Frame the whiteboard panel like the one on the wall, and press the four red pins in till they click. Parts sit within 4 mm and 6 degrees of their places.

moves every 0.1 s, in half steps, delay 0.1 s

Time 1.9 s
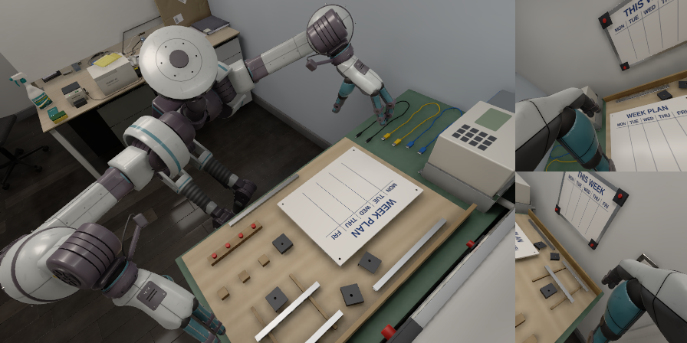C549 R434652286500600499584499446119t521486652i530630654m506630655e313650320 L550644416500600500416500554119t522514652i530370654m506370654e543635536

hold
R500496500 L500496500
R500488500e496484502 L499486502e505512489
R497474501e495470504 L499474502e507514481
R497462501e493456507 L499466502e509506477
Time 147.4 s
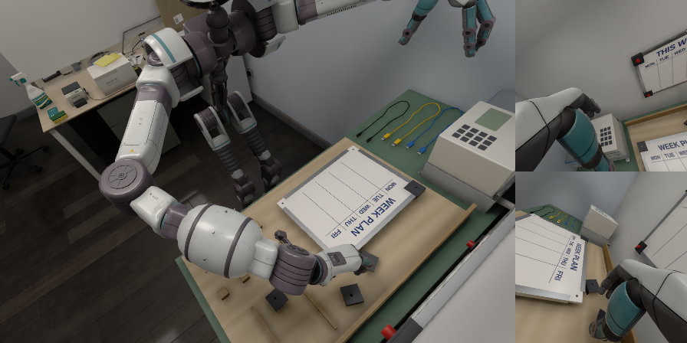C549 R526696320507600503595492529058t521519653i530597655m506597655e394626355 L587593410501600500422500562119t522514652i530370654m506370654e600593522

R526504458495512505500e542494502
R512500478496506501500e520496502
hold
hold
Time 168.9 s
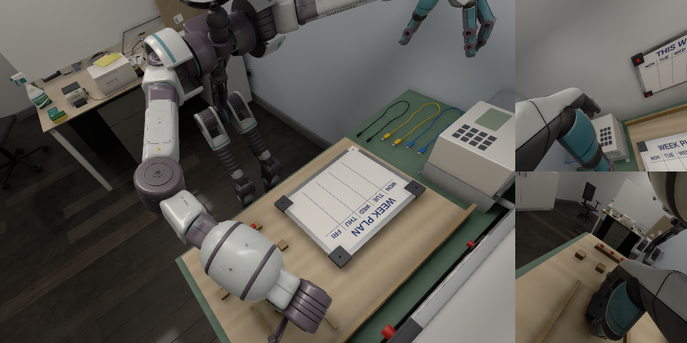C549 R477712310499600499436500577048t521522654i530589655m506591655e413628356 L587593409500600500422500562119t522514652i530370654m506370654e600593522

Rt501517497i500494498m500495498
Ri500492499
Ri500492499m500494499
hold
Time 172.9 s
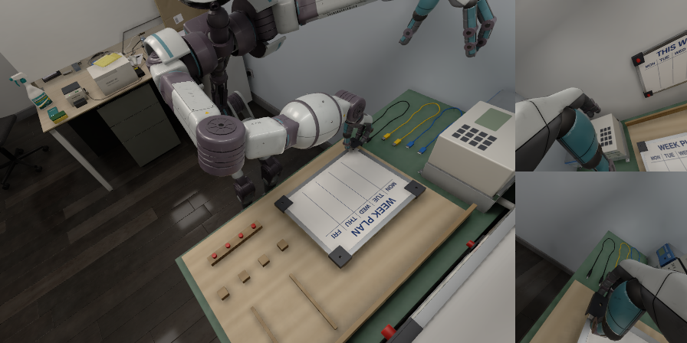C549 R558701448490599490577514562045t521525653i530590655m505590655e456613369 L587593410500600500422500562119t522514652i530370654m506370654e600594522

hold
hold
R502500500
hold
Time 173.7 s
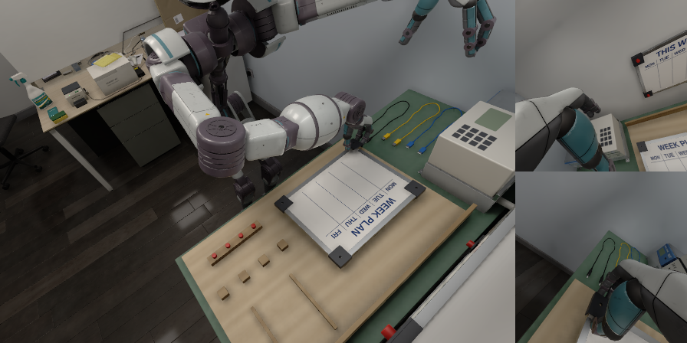C549 R558703448491599490577513563045t521525653i530590655m505590655e456614369 L587593409500600500422500562119t522514652i530370654m506370654e600594522

R500508488
R500502490
R500502492
R499500496
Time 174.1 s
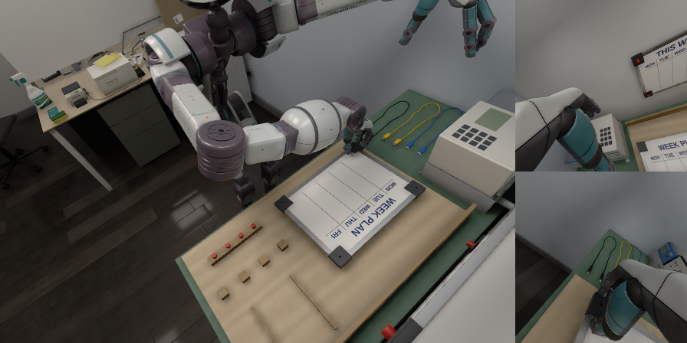C549 R558705446491599490576513563045t521525653i530590655m505590655e455616368 L587593409500600500422500562119t522514652i530370654m506370654e600594522

hold
hold
hold
Rt500507499i500496499m500497499
Rt499500500i500499500m500499500
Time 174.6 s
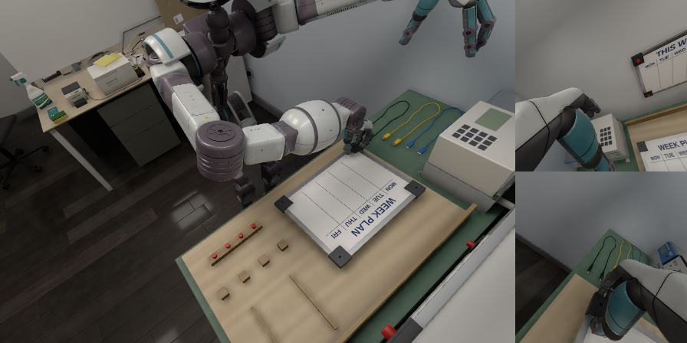C549 R558705445491599490576513563045t521525653i530590655m505590655e454616368 L587593409500600500422500562119t522514652i530370654m506370654e600594522

Rt500499500i500501500m500501500
Ri500501500
Rt501500500i500501500m500501500
Rt500499500i500501500m500501500
Rt500498500i500503500m500503500
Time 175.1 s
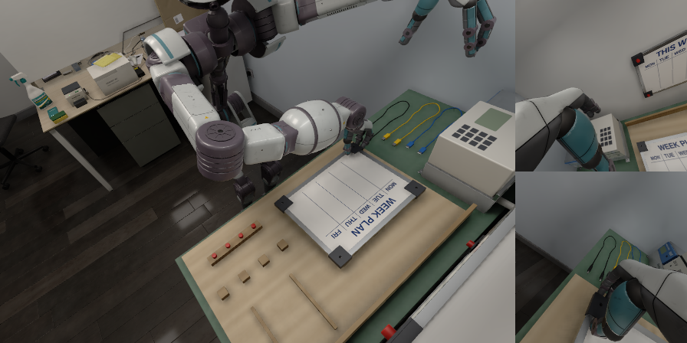C549 R558705445491599490576513564048t521523653i530592655m505592655e454616368 L587593409500600500422500562119t522514652i530370654m506370654e600594522

Rt500497500
Rt500499500
hold
hold
hold
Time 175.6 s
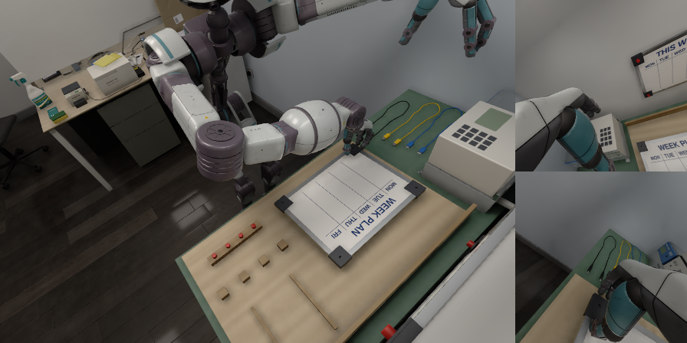C549 R558705445491599490576513564053t521521653i530595655m505595655e454616368 L587593409500600500422500562119t522514652i530370654m506370654e600594522

R500482500
R500464500e498474500
R500454500e498466500
R498458500
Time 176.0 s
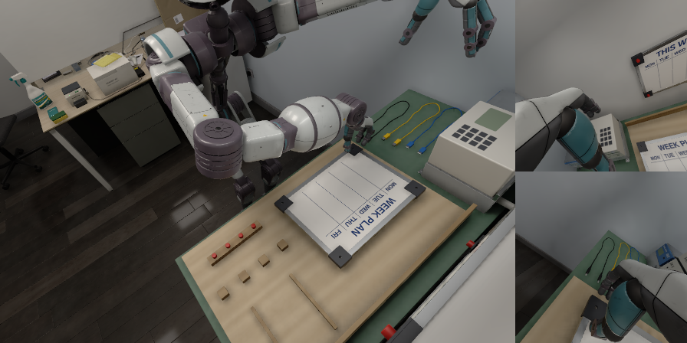C549 R558700445491599490576513564053t521521653i530595655m505595655e454614368 L587593409500600500422500563119t522514652i530370654m506370654e600593522

R498474500
hold
hold
hold
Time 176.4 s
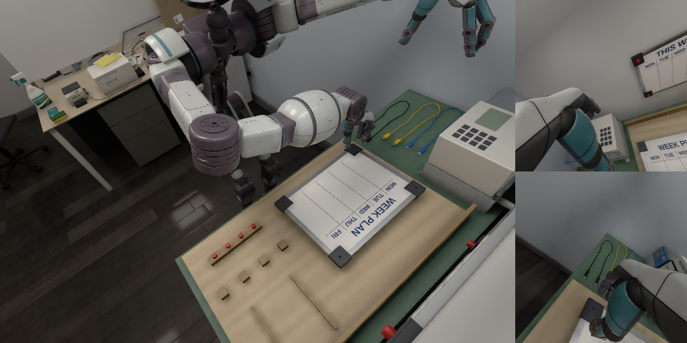C549 R557695445491599490576513564053t521521653i530595655m505595655e453610368 L587593409500600500422500562119t522514652i530370654m506370654e600593522

hold
Rt500496501i499505501m501495497
Rt500486502i497516502m501478485
Rt500474501i494525501m502463461
Rt500471498i493528497m502468450
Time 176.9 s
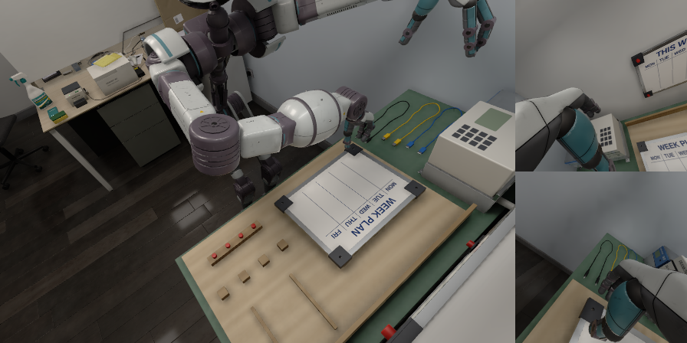C549 R557695445491599490576513564057t521516654i529601656m506587650e453610368 L587593410500600500422500562119t522514652i530370654m506370654e600593522

Rt500479497m502482460
Rm501496480
Ri499503499m501498492
Rm500500494
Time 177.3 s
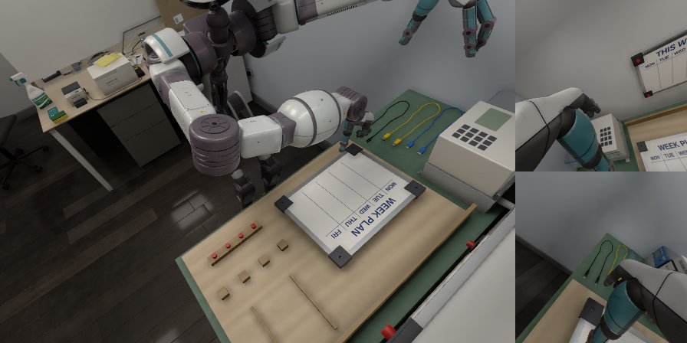C549 R558696445491599490576513564083t521487652i522628653m508554599e453610368 L587593409500600500422500562119t522514652i530370654m506370654e600593522

R496500497t500501500i499498500
R479500484500508500500t500504501i499495501
R456500465500518498500t500508501i500492501
R431500446500528498500t500510501i500491501e415484464
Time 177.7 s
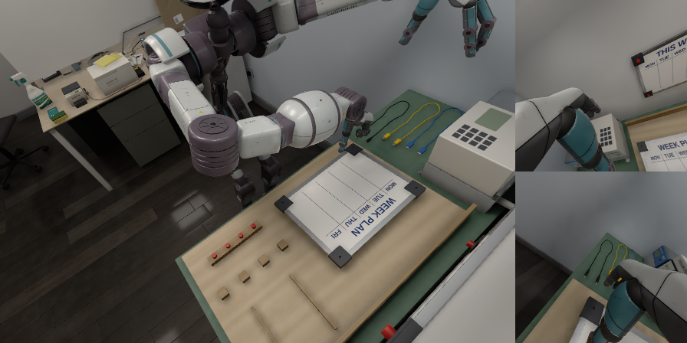C549 R556696444491599490577514562081t521488652i521626653m508554593e451610367 L587593410500600500422500562119t522514652i530370654m506370654e600594522

R413500435502534498500t500511501i500490501e394484459
R407500431502536498500t500511500i500490500e383488462
R407502433500536498500t500511500i500489500e382498467
R409502434500536498500t500511500i500489500e379504473
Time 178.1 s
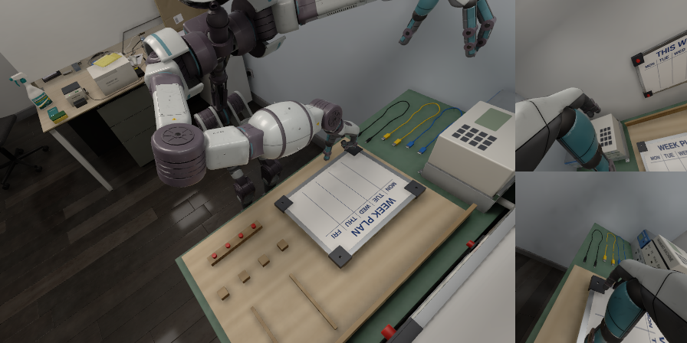C549 R540696431491599493590511543063t521501654i521614655m508554593e430607359 L587593409500600500422500563119t522514652i530370654m506370654e600593522

R409502432500536498500t500510500i500489500e377508481
R409500432500536498500t500510500i500489500e372508486
R409500432500536498500t500509500i500489500e375510495
R407504433500536500500t500509500i501489500e376514501
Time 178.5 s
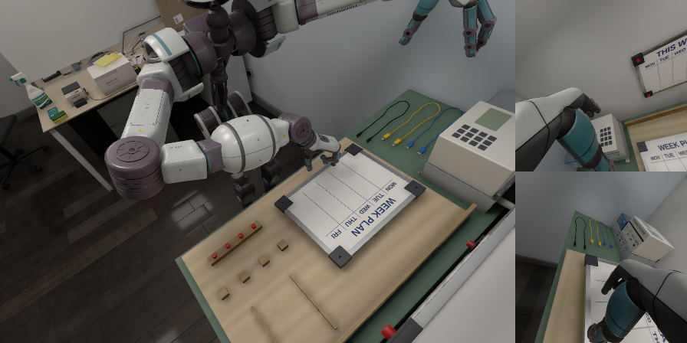C549 R522695417493600496598507518043t521514653i521600655m508554593e404608354 L587593409500600500422500562119t522514652i530370654m506370654e600593523

R409500432500536500500t500509500i501489500e378514509
R411502434498536498500t500509500i501489500e377512515
R409502434498536498500t500510500i501490500e378510522
R409502432498534500500t500510500i500495500e381510528
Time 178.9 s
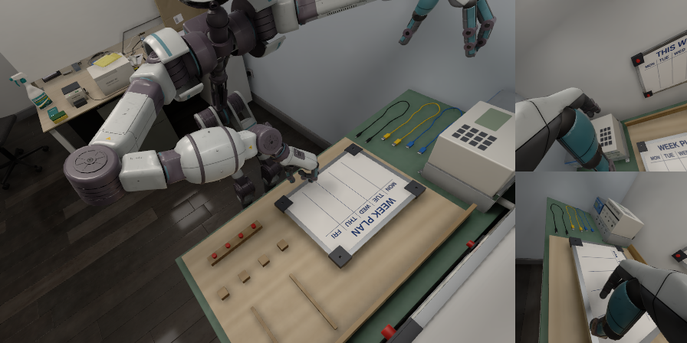C549 R503696402495600498599505491025t521525654i522587655m508554593e377612356 L587593409500600500422500563119t522514652i530370654m506370654e600593523

R409502432498534500500t500500499i500499500e383510535
R411498432498536498500t501504499i501494499m500500498e386506542
R408504436498536498500t500502500i500498500m500501500e391510547
R411500434498536498500i500499500e399506550
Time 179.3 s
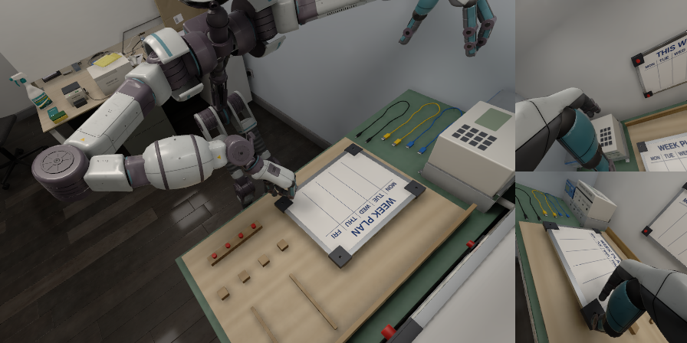C549 R484696387497600499594503466016t521531653i523581655m508554593e352614363 L587593409500600500422500563119t522514652i530370654m506370654e600593523

R411500432498536500500t500500501m500500501
R409500432498536500500t500505499i501495499m500500499
R409502434498536500500t500502500i500501500m500499500
R411502434498536500500
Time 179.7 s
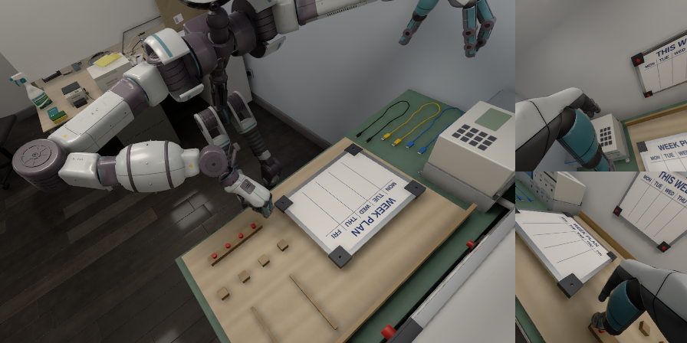C549 R465696373499600499582501443012t522534653i523579654m508555593e330615374 L587593409500600500422500562119t522514652i530370654m506370654e600594522

R414500437496534499500i499503501m500500501
R430500448496528499500
R448502462498520500500
R472502478498512500500
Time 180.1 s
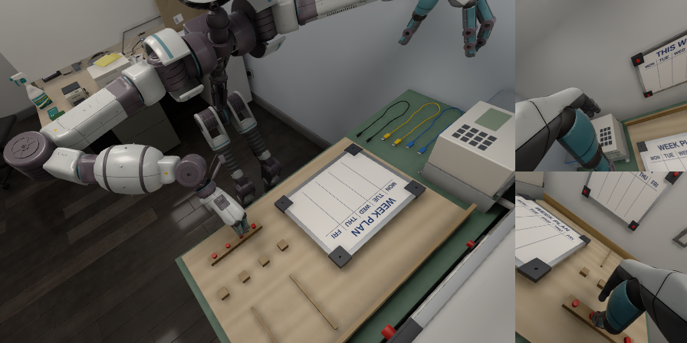C549 R448696360500600498566498425012t522535653i523581655m508554593e315617386 L587593409500600500422500563119t522514652i530370654m506370654e600594522

R490500490
R498500498500502502500
hold
hold
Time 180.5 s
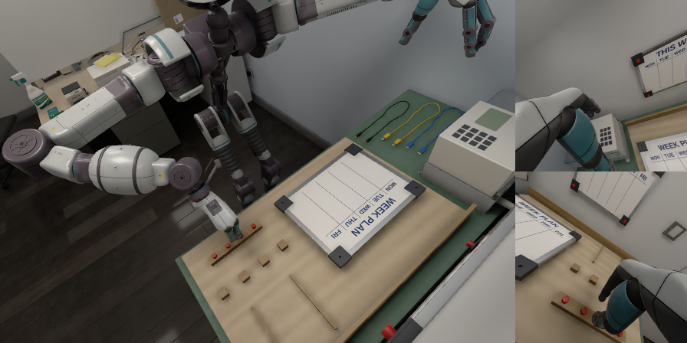C549 R444696357500600497561498421012t522535653i523581655m508554593e313617389 L587593409500600500422500562119t522514652i530370654m506370654e600594522

hold
R507514505
R516530511
R518544514e529502475
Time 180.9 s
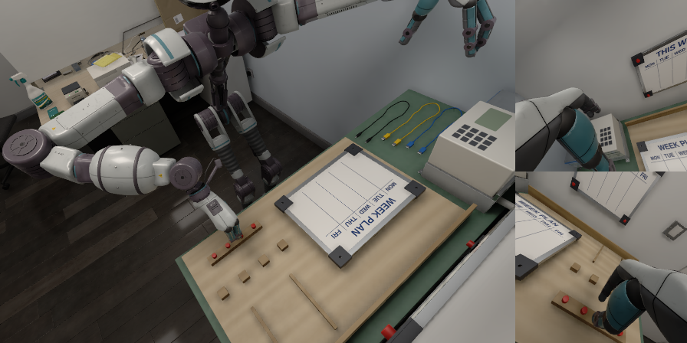C549 R444696357500600497561498421012t522535653i523581655m508554593e314617388 L587593409500600500422500562119t522514652i530370654m506370654e600594522

R516548511
R509542506
R501534506
R500516502
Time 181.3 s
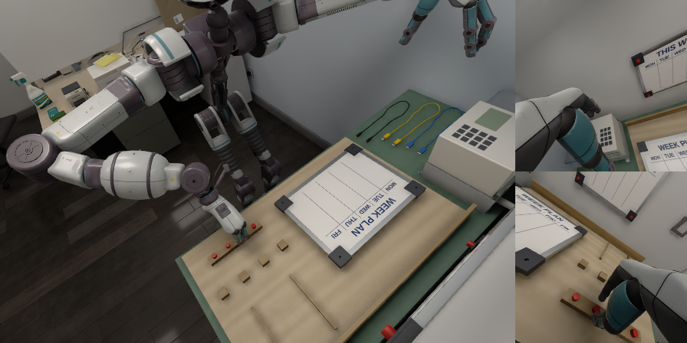C549 R448706359500600498561498421012t522535653i523581655m508554593e319618383 L587593409500600500422500562119t522514652i530370654m506370654e600593522

hold
hold
hold
hold
hold
